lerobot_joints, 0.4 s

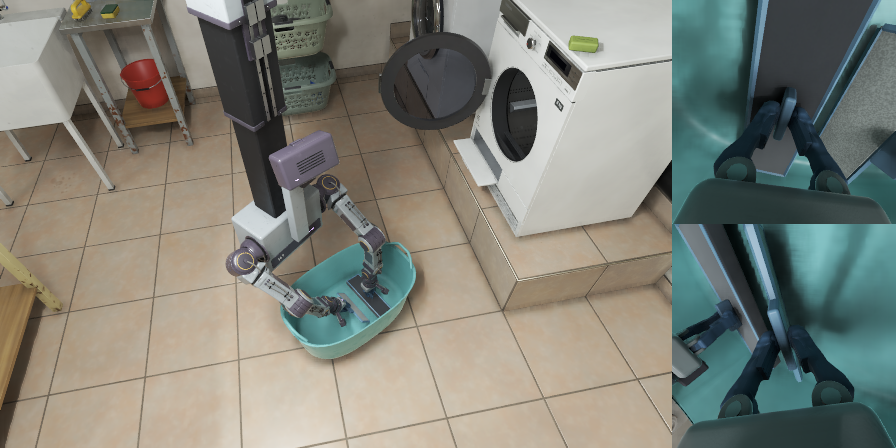R joints 50 -13 27 59 -10 17 1, 216 100 89, 13 60 -79, -19 -77 -61, 9. L joints 69 -4 -9 80 -7 11 -7, 248 234 74, 0 0 -100, -22 -97 0, 9. Torso joints 291. Base. Camera 896 -643 1868, -44 47 -76, 76 65 -5
{"right_j1.pos": 49.7, "right_j2.pos": -13.4, "right_j3.pos": 26.7, "right_j4.pos": 59.3, "right_j5.pos": -9.7, "right_j6.pos": 17.2, "right_j7.pos": 1.3, "right_grip.pos": 12, "left_j1.pos": 69.1, "left_j2.pos": -4.2, "left_j3.pos": -8.7, "left_j4.pos": 80.5, "left_j5.pos": -6.8, "left_j6.pos": 11.2, "left_j7.pos": -7.3, "left_grip.pos": 12, "t1.pos": 290.5, "forward.pos": 0.0, "left.pos": 0.0, "turn_left.pos": 0.0}

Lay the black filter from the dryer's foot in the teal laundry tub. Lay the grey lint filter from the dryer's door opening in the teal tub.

{"right_j1.pos": 40.7, "right_j2.pos": -12.9, "right_j3.pos": 22.9, "right_j4.pos": 45.7, "right_j5.pos": -14.1, "right_j6.pos": 11.1, "right_j7.pos": -0.4, "right_grip.pos": 0, "left_j1.pos": 63.1, "left_j2.pos": -3.4, "left_j3.pos": -8.5, "left_j4.pos": 71.8, "left_j5.pos": -6.1, "left_j6.pos": 8.8, "left_j7.pos": -6.9, "left_grip.pos": 0, "t1.pos": 290.5, "forward.pos": 0.0, "left.pos": 0.1, "turn_left.pos": 0.0}
